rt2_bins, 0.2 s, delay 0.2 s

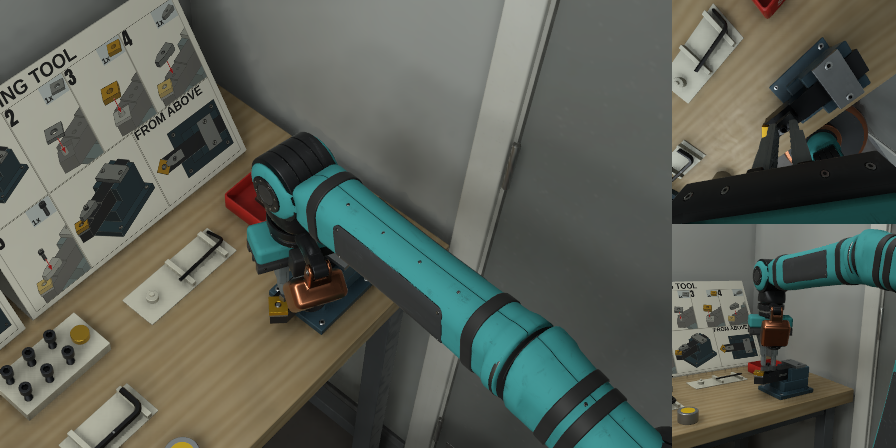R 463 -139 97, 0 0 -100, -62 -78 0, 16. Camera 47 561 1351, 27 -52 -81, -86 -51 5

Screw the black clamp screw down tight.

0 128 128 128 128 128 55 255
